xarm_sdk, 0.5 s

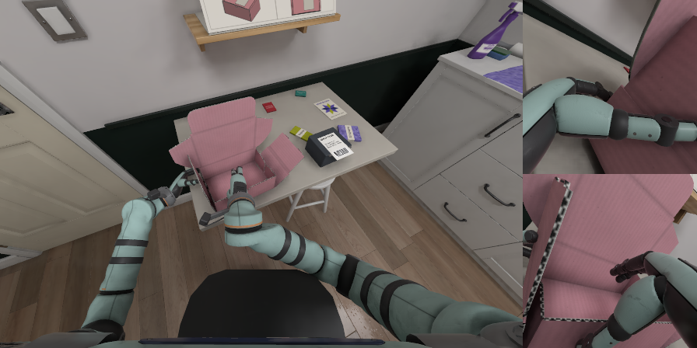R 418 93 843, 37 32 -87, 93 -14 35, 81, tips 11 -10 102, 18 89 104, 4 89 105. L 469 192 809, 17 -97 -16, -98 -19 11, 70, tips 69 16 83, 26 -66 104, 4 -66 106. Base. Head 0 47. Camera 158 2 1314, 55 0 -84, 0 -100 0
right.set_servo_cartesian([418.1, 92.7, 843.4, 158.1, -20.3, 89.6])
right.set_gripper_position(850)
right.move_thumb(11.2, -9.5, 101.9)
right.move_index(17.6, 89.5, 104.0)
right.move_middle(3.6, 89.4, 105.2)
left.set_servo_cartesian([469.2, 191.6, 808.9, 146.3, -78.9, -45.8])
left.set_gripper_position(738)
left.move_thumb(69.3, 16.3, 82.7)
left.move_index(25.6, -66.1, 104.2)
left.move_middle(3.6, -66.4, 105.8)
base.move(0.0, 0.0, 0.0)
head.move(0.1, 47.0)

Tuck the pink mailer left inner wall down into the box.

right.set_servo_cartesian([419.1, 93.4, 843.3, 157.9, -20.5, 89.4])
right.move_thumb(17.8, -6.5, 102.8)
right.move_index(17.5, 89.5, 104.5)
right.move_middle(3.6, 89.9, 105.5)
left.set_servo_cartesian([468.8, 182.6, 807.5, 145.2, -79.2, -30.1])
left.set_gripper_position(740)
left.move_thumb(69.9, 15.1, 82.8)
left.move_index(25.0, -65.1, 104.1)
left.move_middle(3.1, -70.8, 103.7)
head.move(0.3, 47.0)
